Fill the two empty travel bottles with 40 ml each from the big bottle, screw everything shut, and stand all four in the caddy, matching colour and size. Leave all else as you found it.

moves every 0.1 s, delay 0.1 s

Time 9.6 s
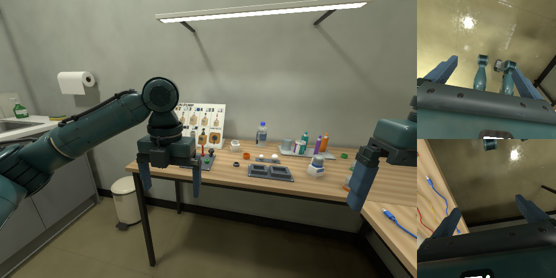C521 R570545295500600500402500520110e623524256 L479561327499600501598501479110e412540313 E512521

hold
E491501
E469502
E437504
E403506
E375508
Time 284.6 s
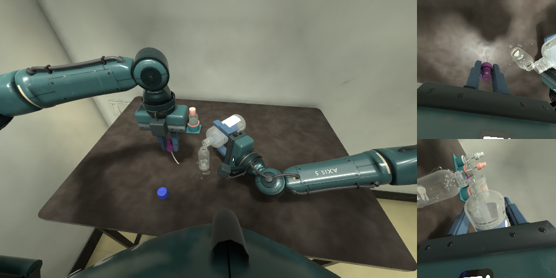C545 R505588346443501582507400506064e605555294 L476587329499600501599501489022e403539309 E505545

hold
hold
hold
R500499499
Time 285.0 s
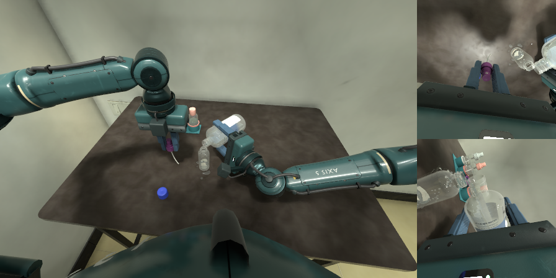C545 R505588346443501582507400506064e605555294 L476587329499600501599501489022e403539309 E505545

hold
hold
hold
hold
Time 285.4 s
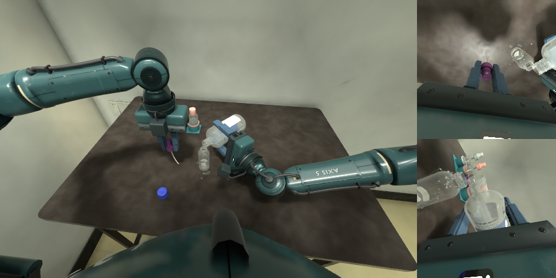C545 R505587346443501582507400506064e605555294 L476587329499600501599501489022e403539309 E505545

R501500501
hold
hold
hold
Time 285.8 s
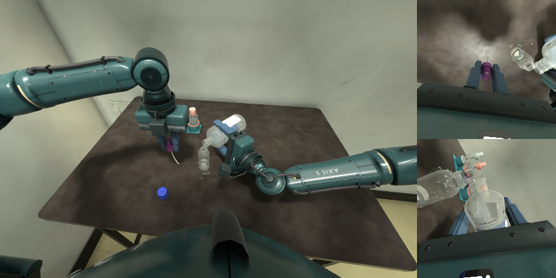C545 R505588346443501582507400506064e605555294 L476587329499600501599501489022e403539309 E505545

hold
hold
R499500500
hold
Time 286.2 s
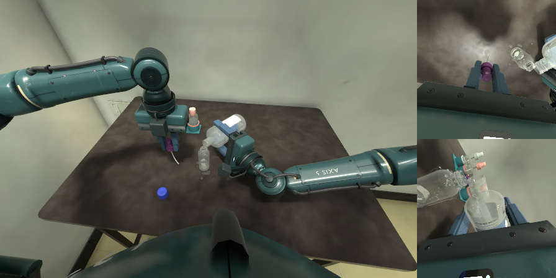C545 R505588346443501582507400506064e605555294 L476587329499600501599501489022e403539309 E505545

hold
hold
R500499499
hold
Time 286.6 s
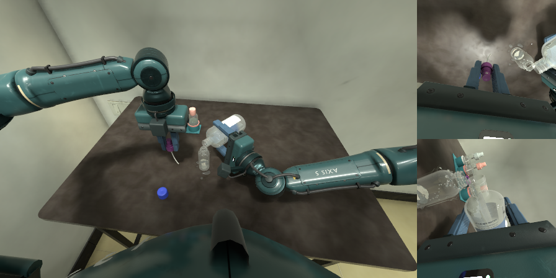C545 R505588346443501582507400506064e605555294 L476587329499600501599501489022e403539309 E505545

hold
R500500500
hold
hold
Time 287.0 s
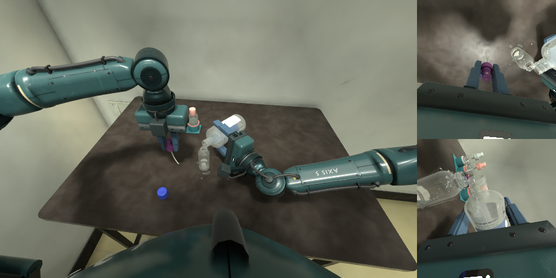C545 R505588346443501582507400506064e605555294 L476587329499600501599501489022e403539309 E505545

hold
hold
hold
hold
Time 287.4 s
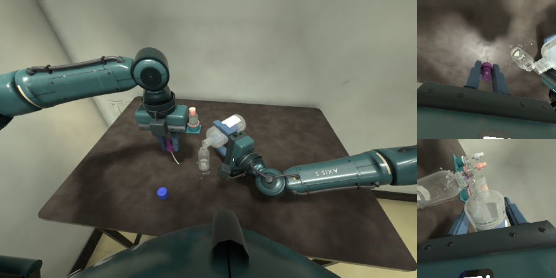C545 R505588346443501582507400506064e605555294 L476587329499600501599501489022e403539309 E505545

hold
R500499500501500499500
hold
hold
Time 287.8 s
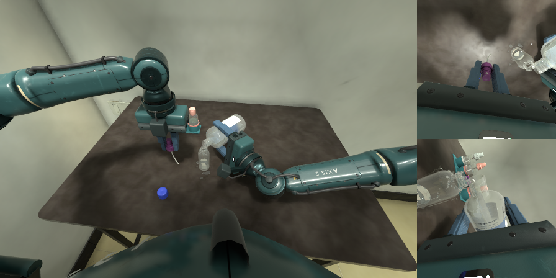C545 R505588346443501582506400506064e605555294 L476587329499600501599501489022e403539309 E505545

hold
R499499500
hold
hold
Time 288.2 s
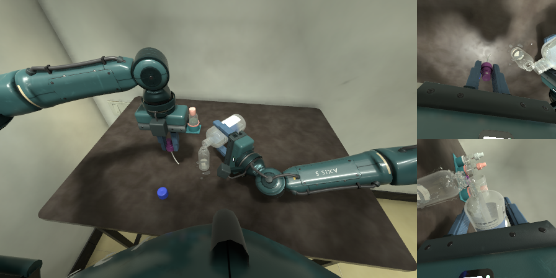C545 R504588346443501582506400505064e605555294 L476587329499600501599501489022e403539309 E505545

hold
R501499500
hold
hold
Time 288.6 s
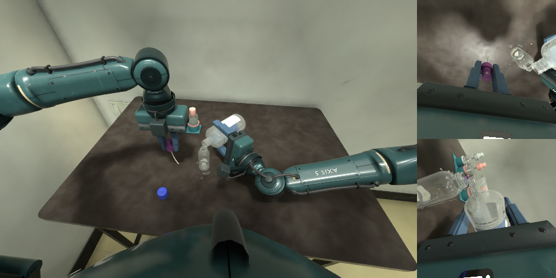C545 R504587346443501582506400505064e605555294 L476587329499600501599501489022e403539309 E505545

R500500501
hold
R500500500
hold
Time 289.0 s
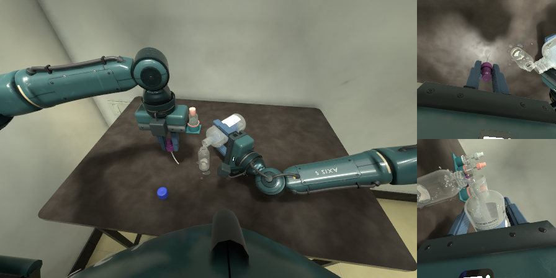C545 R505587347443501582506400505064e605555294 L476587329499600501599501489022e403539309 E505545

hold
hold
hold
hold
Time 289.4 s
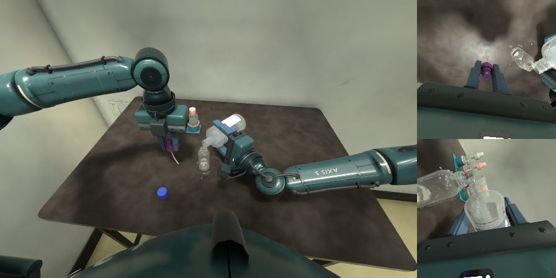C545 R505588346443501582506400505064e605555294 L476587329499600501599501489022e403539309 E505545

hold
hold
hold
hold
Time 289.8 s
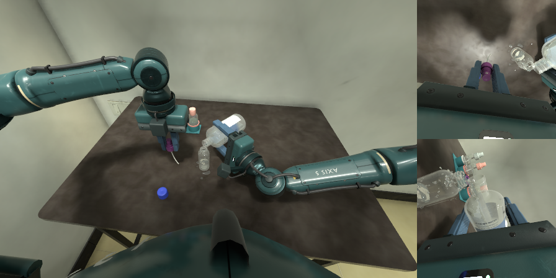C545 R505588346443501582506400505064e605555294 L476587329499600501599501489022e403539309 E505545

hold
hold
hold
hold
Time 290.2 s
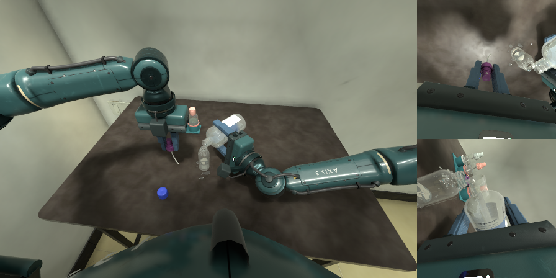C545 R505588346443501582506400505064e605555294 L476587329499600501599501489022e403539309 E505545

hold
hold
hold
hold
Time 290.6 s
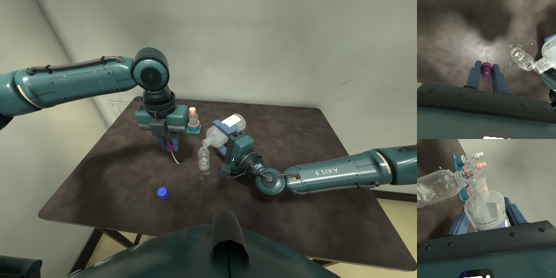C545 R505588346443501582506400505064e605555294 L476587329499600501599501489022e403539309 E505545

hold
hold
hold
hold
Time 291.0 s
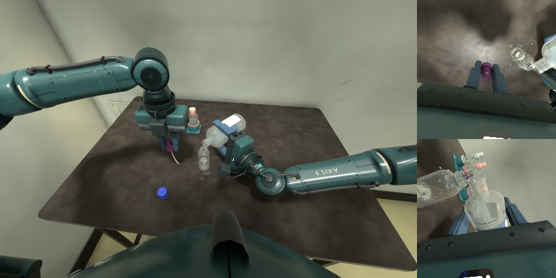C545 R505588346443501582506400505064e605555294 L476587329499600501599501489022e403539309 E505545

hold
hold
hold
hold
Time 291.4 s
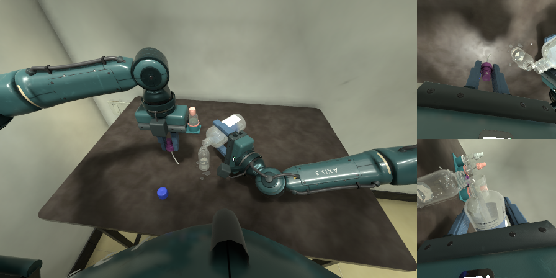C545 R505588346443501582506400505064e605555294 L476587329499600501599501489022e403539309 E505545

hold
hold
hold
hold
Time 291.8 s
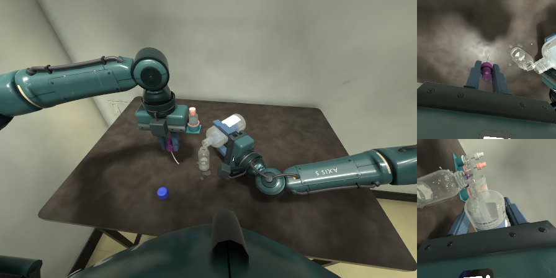C545 R505588346443501582506400505064e605555294 L476587329499600501599501489022e403539309 E505545

hold
R500500500
hold
hold
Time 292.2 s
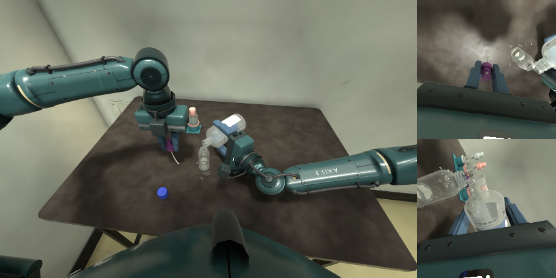C545 R505588346443501582506400505064e605555294 L476587329499600501599501489022e403539309 E505545

hold
hold
R500499499
hold
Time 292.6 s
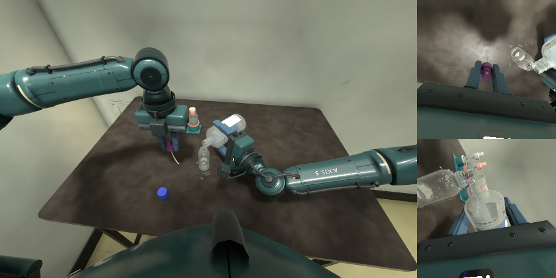C545 R505588346443501582506400505064e605555294 L476587329499600501599501489022e403539309 E505545

hold
hold
hold
hold
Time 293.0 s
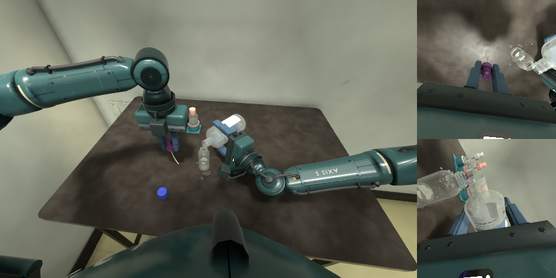C545 R505588346443501582506400505064e605555294 L476587329499600501599501489022e403539309 E505545

hold
hold
R499500500
hold
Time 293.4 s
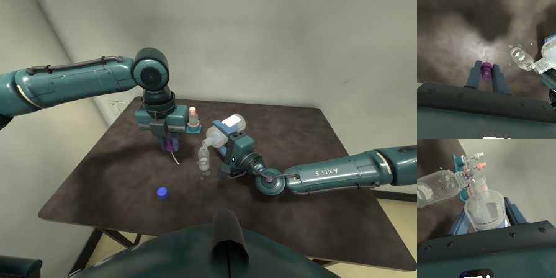C545 R505588346443501582506400505064e605555294 L476587329499600501599501489022e403539309 E505545

hold
R500500499
R501500499
hold
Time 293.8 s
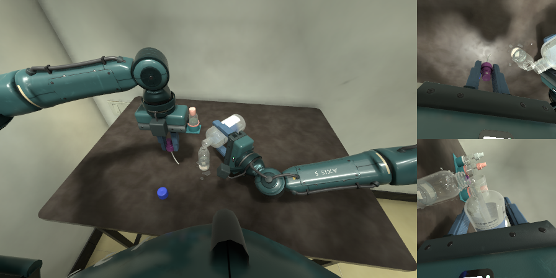C545 R504588346443501582506400505064e605555294 L476587329499600501599501489022e403539309 E505545

R500499500
hold
hold
R500499501
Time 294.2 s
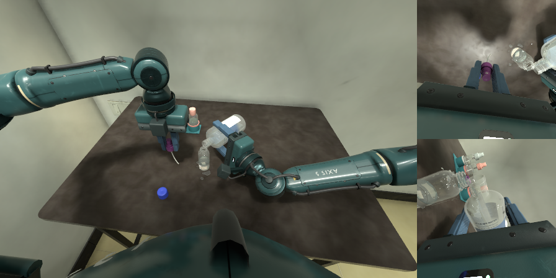C545 R505588346443501582506400505064e605555294 L476587329499600501599501489022e403539309 E505545

hold
hold
R499499500
R500499500500500499500
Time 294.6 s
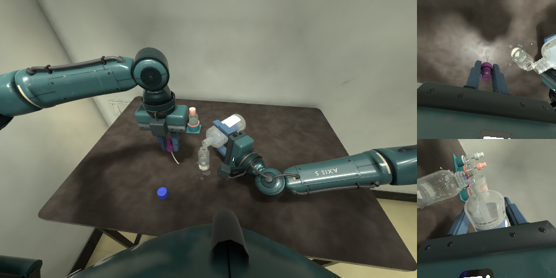C545 R505588346443501582506400505064e605555294 L476587329499600501599501489022e403539309 E505545

hold
hold
hold
hold
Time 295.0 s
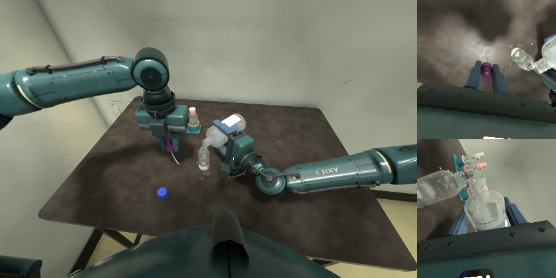C545 R504587346443502582505400506064e605555294 L476587329499600501599501489022e403539309 E505545

hold
hold
hold
hold
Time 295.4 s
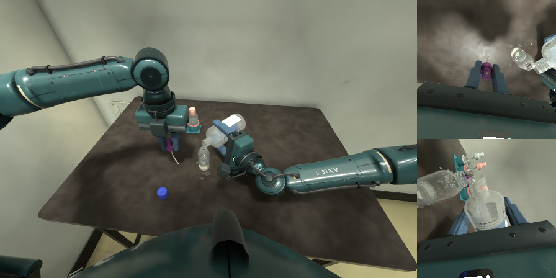C545 R505587346443502582505400506064e605555294 L476587329499600501599501489022e403539309 E505545

hold
R500500500501500500500
hold
hold
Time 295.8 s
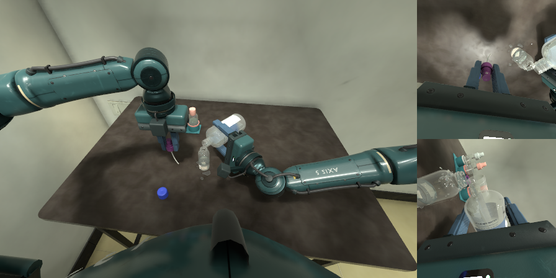C545 R505588346443501582505400505064e605555294 L476587329499600501599501489022e403539309 E505545

hold
hold
R499500499
hold
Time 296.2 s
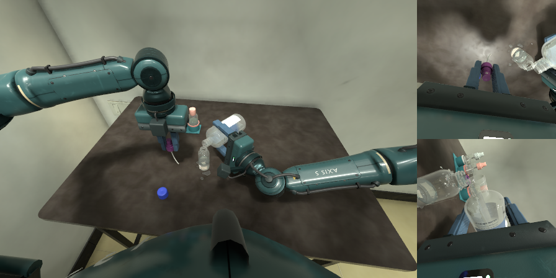C545 R505588346443501582505400505064e605555294 L476587329499600501599501489022e403539309 E505545

R500499499
hold
hold
hold
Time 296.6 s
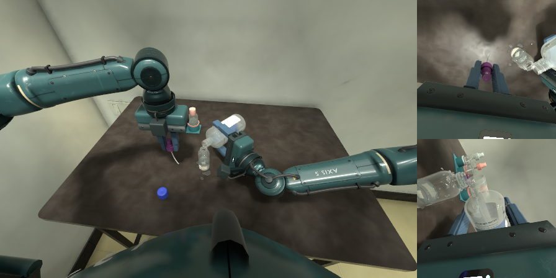C545 R504588346443501582506400505064e605555294 L476587329499600501599501489022e403539309 E505545

hold
hold
hold
hold
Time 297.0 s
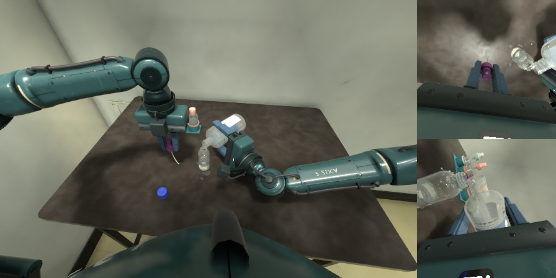C545 R504588346443501582505400505064e605555294 L476587329499600501599501489022e403539309 E505545

hold
hold
hold
hold
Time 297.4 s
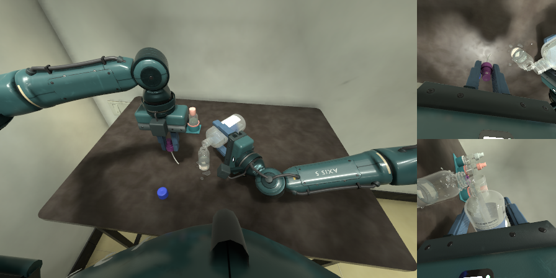C545 R504588346443501582505400505064e605555294 L476587329499600501599501489022e403539309 E505545

hold
hold
hold
hold
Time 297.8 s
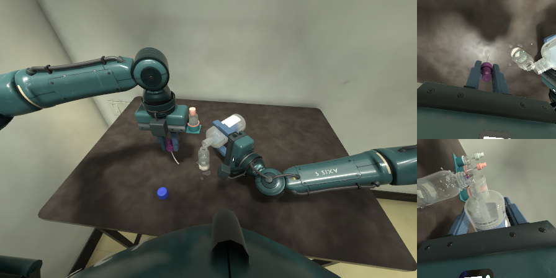C545 R504588346443501582505400505064e605555294 L476587329499600501599501489022e403539309 E505545

hold
hold
hold
hold
